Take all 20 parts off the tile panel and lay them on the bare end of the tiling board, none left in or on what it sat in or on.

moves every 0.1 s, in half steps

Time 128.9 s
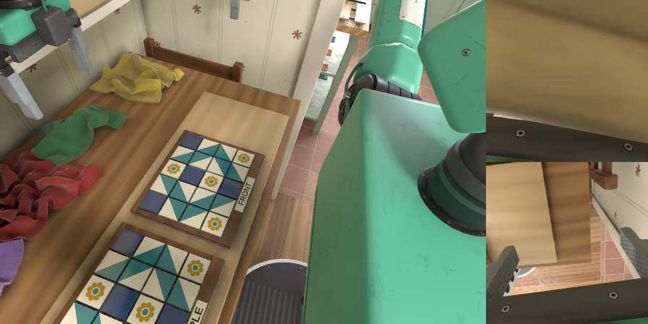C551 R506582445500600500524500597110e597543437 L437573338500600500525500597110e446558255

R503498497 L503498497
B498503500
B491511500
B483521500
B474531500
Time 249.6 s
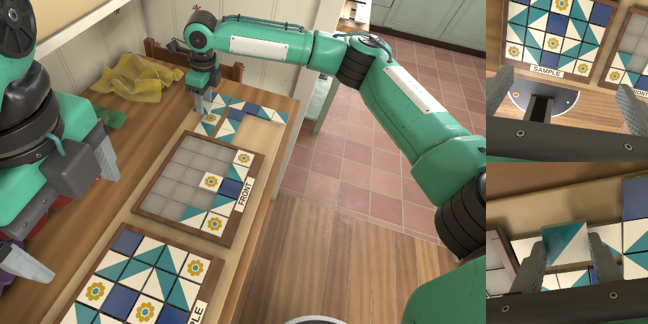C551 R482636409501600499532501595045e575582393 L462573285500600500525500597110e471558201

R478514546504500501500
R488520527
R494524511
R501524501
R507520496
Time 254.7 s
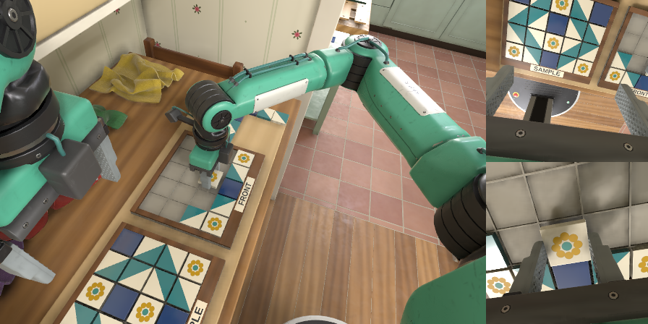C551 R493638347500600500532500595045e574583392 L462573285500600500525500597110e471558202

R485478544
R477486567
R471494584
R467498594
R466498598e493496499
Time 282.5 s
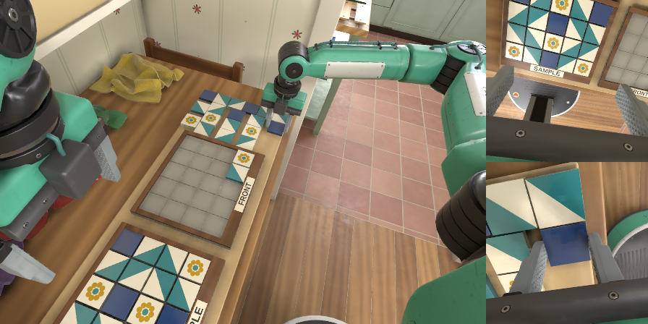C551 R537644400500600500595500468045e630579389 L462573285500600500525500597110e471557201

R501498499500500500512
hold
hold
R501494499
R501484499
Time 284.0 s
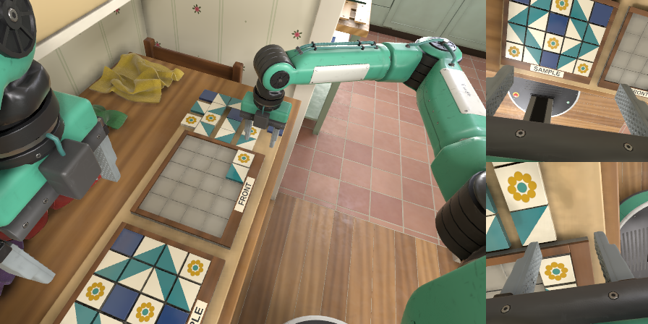C551 R523635376500600500595500468057e613581393 L462573285500600500525500597110e471557201

R449498414e420502511
R452502420e422502508
R461508434e434504505
R472512454
R483514469
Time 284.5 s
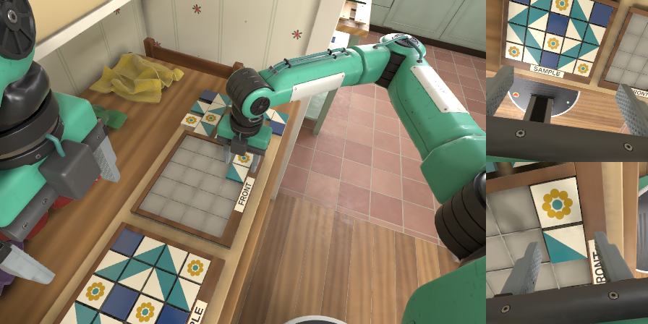C551 R510637356500600500595500468057e594582395 L462573285500600500525500597110e471557201

R494510483
hold
hold
hold
R501512501
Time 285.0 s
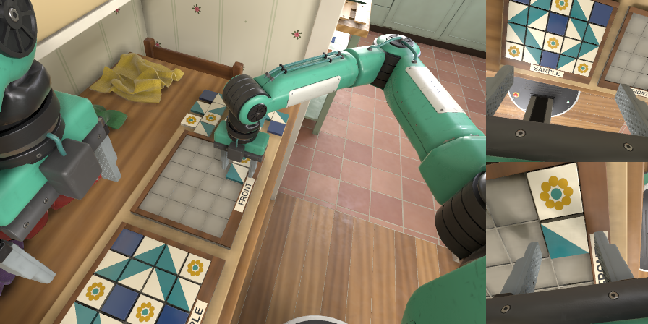C551 R509638354500600500595500468057e593582395 L463573285500600500525500597110e471557201

R501524501
R501518501
hold
hold
R501500499501500501485
hold
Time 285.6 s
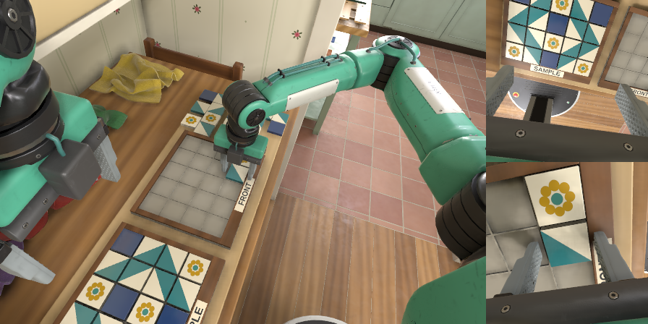C551 R509642354500600500595500468057e593583395 L462573285500600500525500597110e471557201

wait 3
R500500497500500500495
hold
hold
R500488497
R500476500
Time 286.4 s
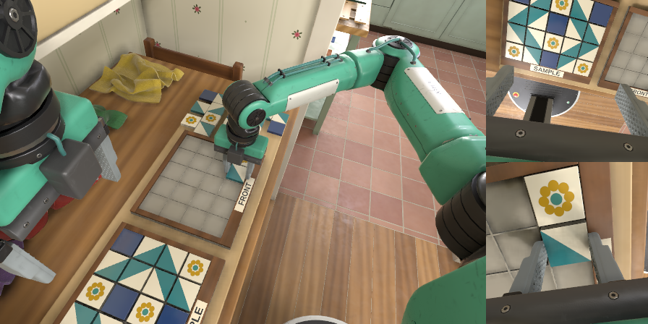C551 R509641354500600500595500468045e593583395 L462573285500600500525500597110e471557201

R507468507
R516470515
R527478532
R539486549
R550492563
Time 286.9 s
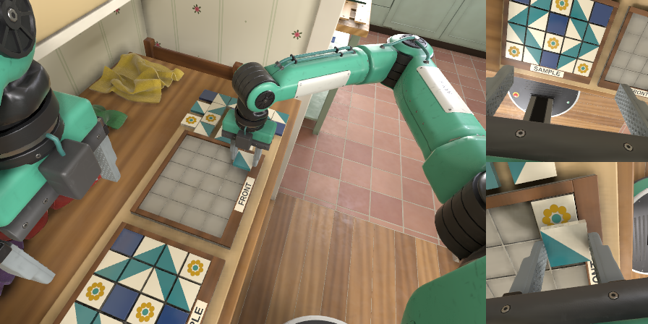C551 R514635362500600500595500468045e601581395 L462573285500600500525500597110e471557201

R556496571
R558498576
R556500574
R552504567
R546510559
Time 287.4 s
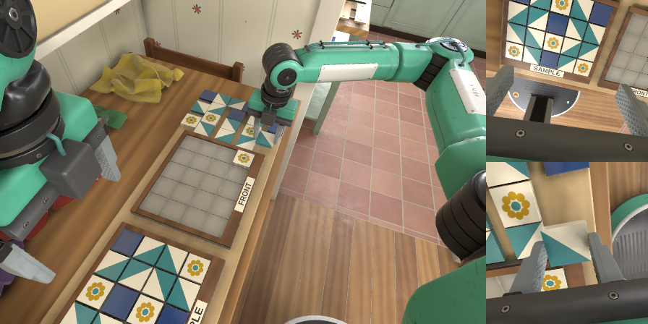C551 R528636381500600500595500468045e621580391 L463573285500600500525500597110e471557201

R533518541
R520522522
R510524510
R506526503
R503520503
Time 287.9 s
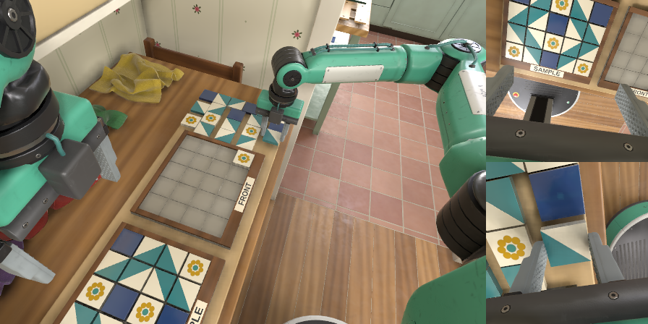C551 R533642388500600500595500468045e626579390 L462573285500600500525500597110e471557201

R503512503
R501504501
R503500500
hold
hold
R501500499499500501514
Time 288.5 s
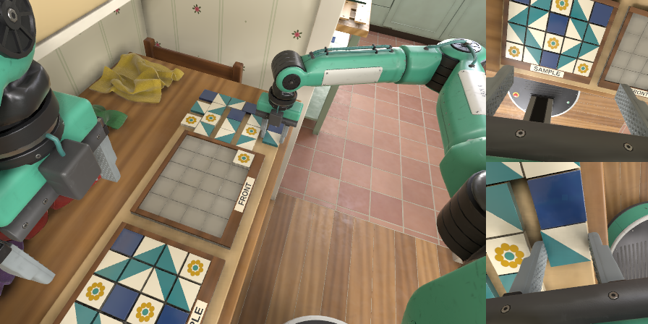C551 R533644389500600500595500468045e627579390 L462573285500600500525500597110e471557201

R501500499499500501512
hold
hold
R501488496
R501474496
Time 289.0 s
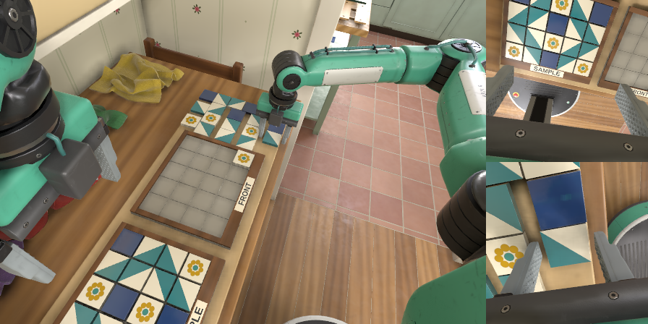C551 R533644389500600499595500468057e627579390 L462573285500600500525500597110e471557201

R497464494
R490458487
R478462473
R465476458
R451488444
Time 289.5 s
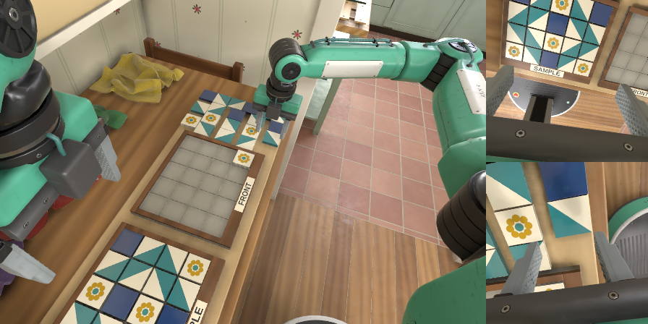C551 R529635384500600499595500468057e623579391 L463573285500600500525500597110e471557201

R441494434
R441500431
R445506436
R460510450e439502508
R474514466e458498503 Le500506506
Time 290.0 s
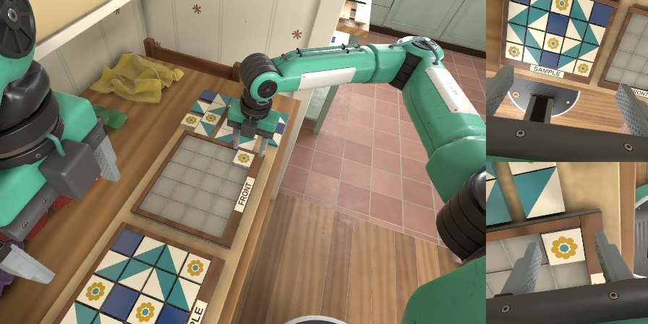C551 R514636368500600499595500468057e605582394 L462573285500600500525500597110e471557201

R487512482501500501500
R497506492
hold
hold
hold
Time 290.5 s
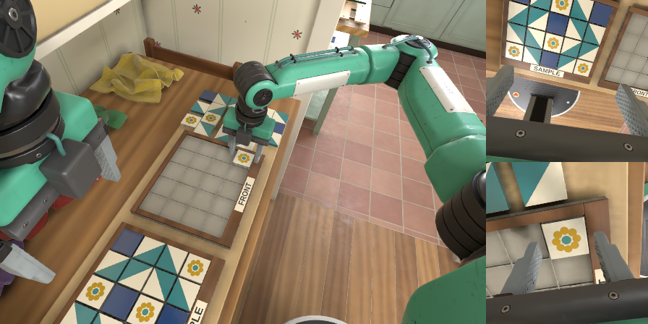C551 R513638366500600500595500468057e602581395 L463573285500600500525500597110e471558201

R500510500
R500522500
R501518499
hold
R501500499500500500485
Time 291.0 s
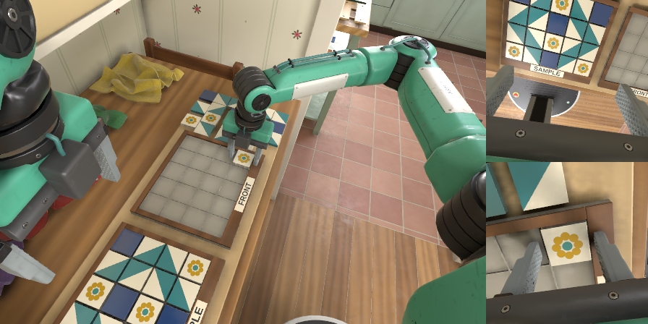C551 R513641366500600500595500468057e602582395 L462573285500600500525500597110e471558201

hold
hold
hold
R499498499
R499488499501500501495
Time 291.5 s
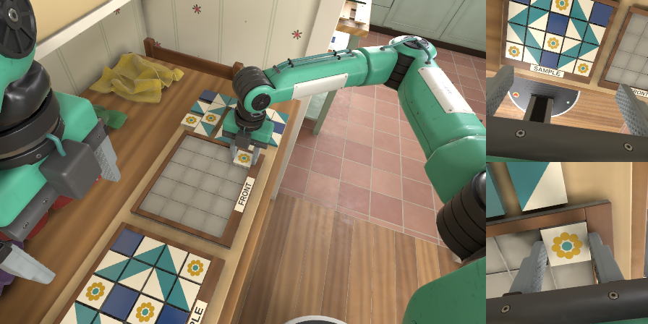C551 R513641366500600500595500468045e602582395 L463573285500600500525500597110e471558201

R501476499
R509468503
R520468508
R538478521
R553488532
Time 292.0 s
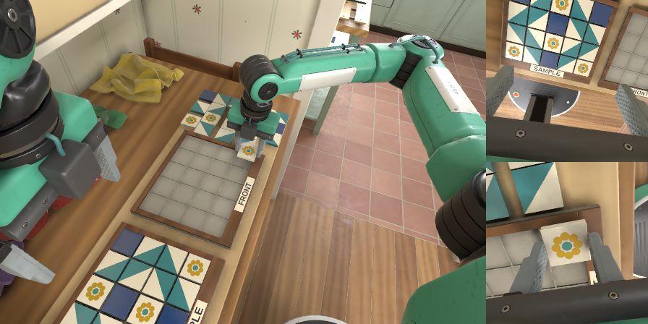C551 R515636368500600500595500468045e607581394 L462573285500600500525500597110e471558201

R560498536
R558508532
R544518523
R527524515
R513526507
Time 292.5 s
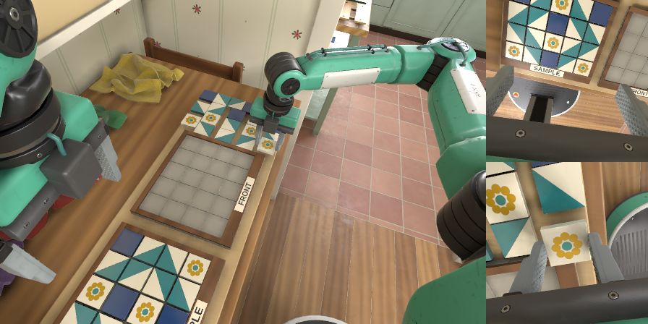C551 R529639377500600500595500468045e621580391 L463573285500600500525500597110e471558201

R506526500
R503520500
R503512503
R501504501
R501500499
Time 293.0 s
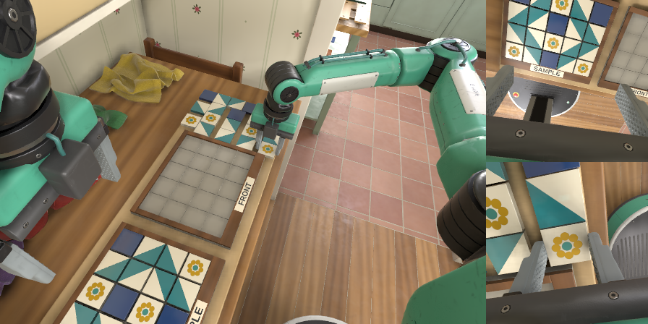C551 R530644378500600500595500468045e622580391 L462573285500600500525500597110e471558201

R501498499500500500500
hold
R501498499500500500514
R503498497500500500512
hold
R500498497
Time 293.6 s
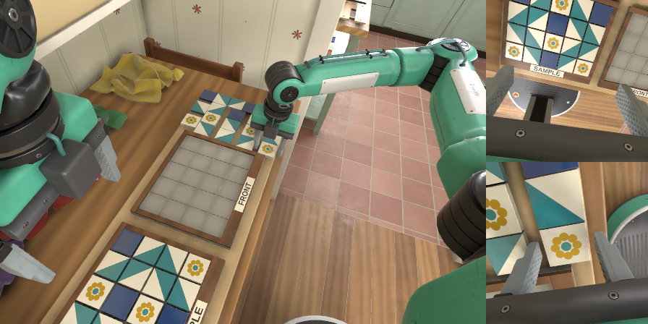C551 R530644378500600500595500468057e622580391 L462573285500600500525500597110e471558201

R500496497
R500486497
R501472499
R501448499
R501426499500500500540
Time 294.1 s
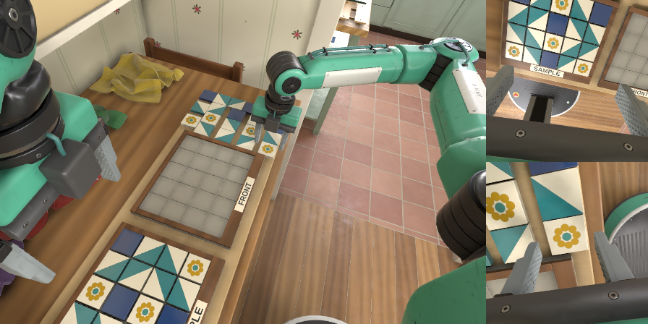C551 R530636378500600500595500468057e622579391 L462573285500600500525500597110e471558201

R500406497500500500540
R500398497500500500540
R500402497500500500525
R501414499
R501438499
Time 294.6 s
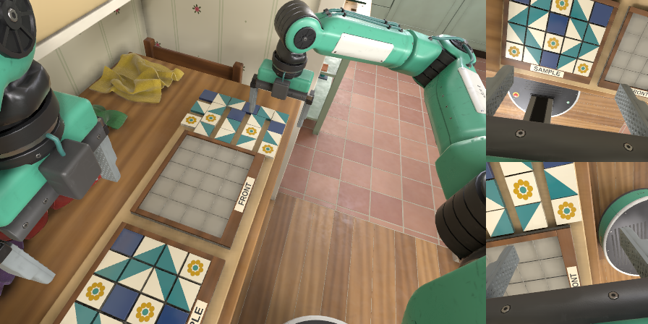C551 R530612378500600500595500468110e620579392 L462573285500600500525500597110e471558201

R500462497
R500482497
hold
hold
hold
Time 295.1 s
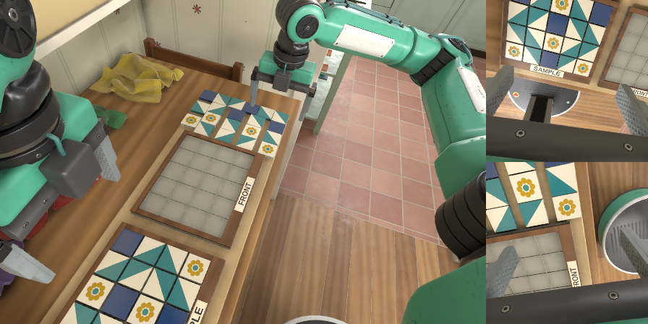C551 R530609378500600500595500468110e619579392 L462573285500600500525500597110e471558201

hold
hold
hold
hold
hold
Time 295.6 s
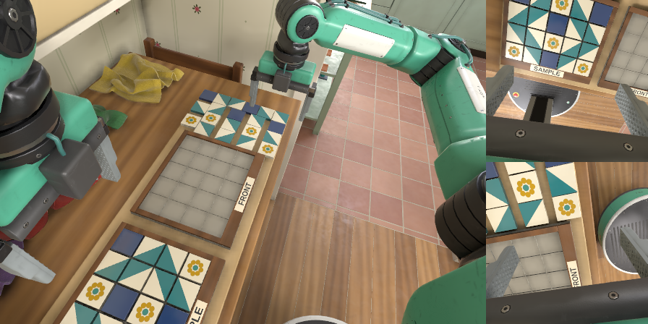C551 R530609378500600500595500468110e619579392 L462573285500600500525500597110e471558201

done
